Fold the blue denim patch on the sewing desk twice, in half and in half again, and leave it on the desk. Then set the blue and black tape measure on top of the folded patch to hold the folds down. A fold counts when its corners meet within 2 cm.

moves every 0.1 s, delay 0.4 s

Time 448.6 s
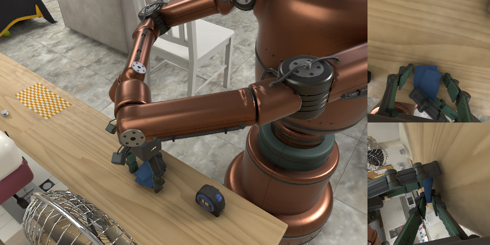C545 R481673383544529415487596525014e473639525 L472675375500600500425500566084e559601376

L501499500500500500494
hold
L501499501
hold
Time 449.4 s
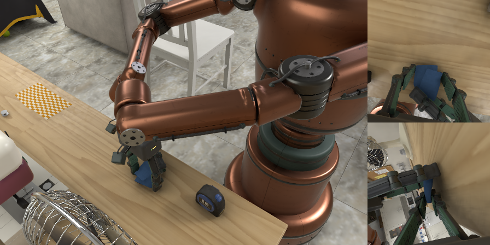C545 R481673383544529415487596525014e473639525 L472675376500600500425500566073e559601376

L500498500
hold
hold
L501499500500500500497
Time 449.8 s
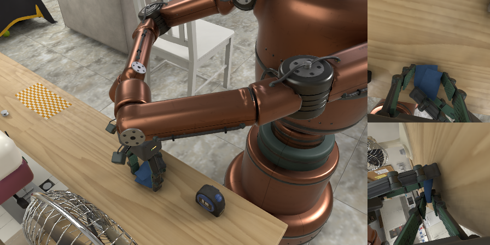C545 R481673383544529415487596525014e473639525 L472675375500600500425500566070e559601376

L501500500500500500509
hold
hold
L501499500
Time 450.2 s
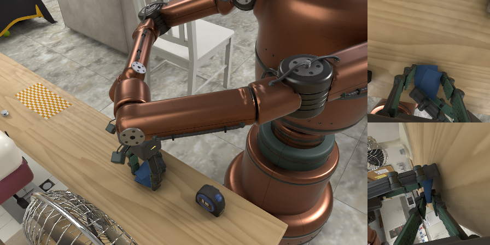C545 R481673383544529415487596525014e473639525 L472675375500600500425500566063e559601376

hold
L501499500
hold
hold
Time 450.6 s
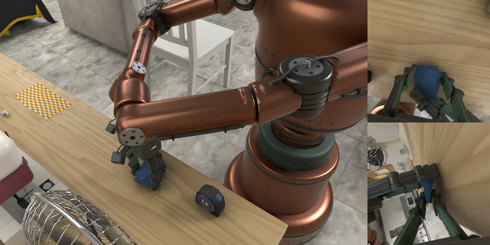C545 R481673383544529415487596525014e473639525 L472675375500600500425500566066e559601376

hold
hold
hold
hold
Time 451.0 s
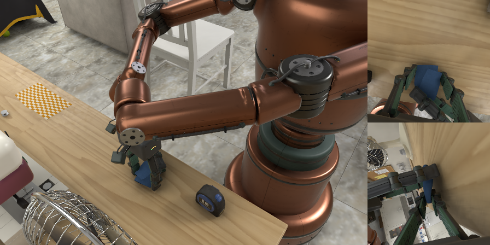C545 R481673383544529415487596525014e473639525 L472675375500600500425500566066e559601376

hold
hold
hold
hold
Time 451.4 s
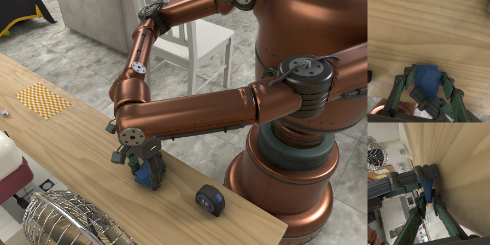C545 R481673383544529415487596525014e473639525 L472675375500600500425500566066e559601376

hold
hold
hold
hold
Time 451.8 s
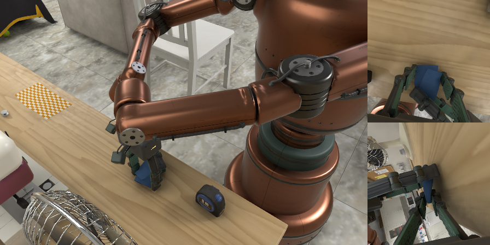C545 R481673383544529415487596525014e473639525 L472675375500600500425500566066e559601376

hold
hold
hold
hold
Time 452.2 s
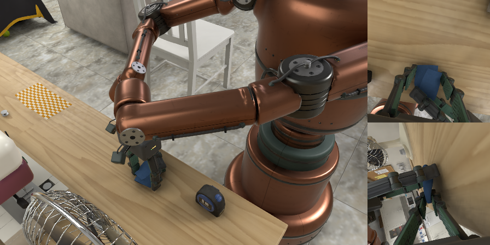C545 R481673383544529415487596525014e473639525 L472675375500600500425500566066e559601376

hold
hold
hold
hold
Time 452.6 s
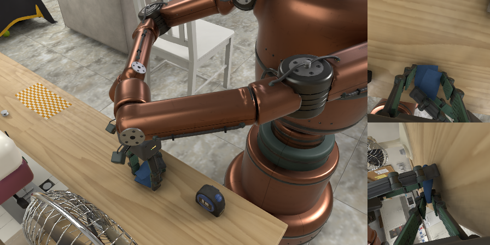C545 R481673383544529415487596525014e473639525 L472675375500600500425500566066e559601376

hold
hold
hold
hold
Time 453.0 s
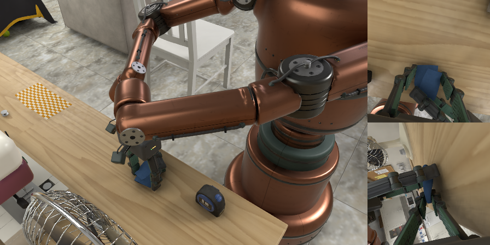C545 R481673383544529415487596525014e473639525 L472675375500600500425500566066e559601376

hold
hold
hold
hold
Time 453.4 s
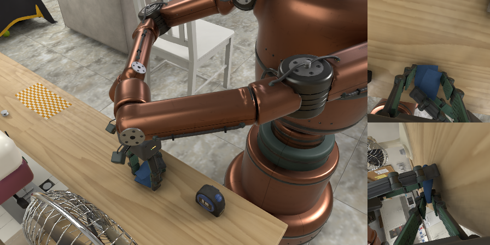C545 R481673383544529415487596525014e473639525 L472675375500600500425500566066e559601376

hold
hold
hold
hold
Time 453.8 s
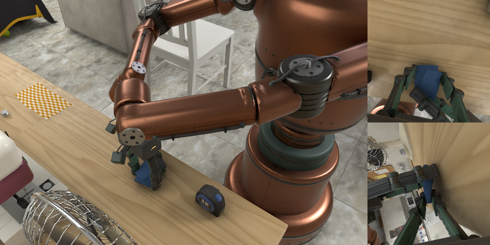C545 R481673383544529415487596525014e473639525 L472675375500600500425500566066e559601376

hold
hold
hold
hold
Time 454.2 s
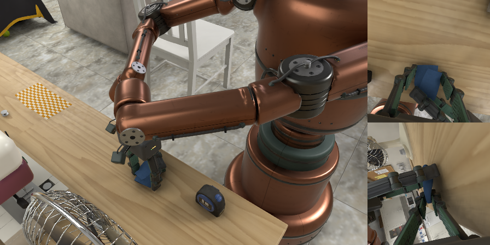C545 R481673383544529415487596525014e473639525 L472675375500600500425500566066e559601376

L501499500500500500494
hold
hold
hold
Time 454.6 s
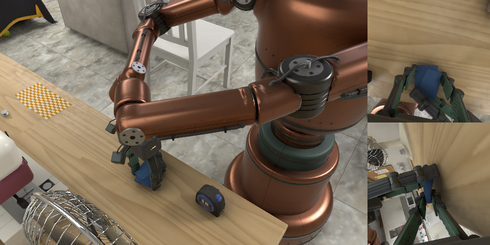C545 R481673383544529415487596525014e473639525 L472675375500600500425500566066e559601376

L500499500
hold
hold
hold
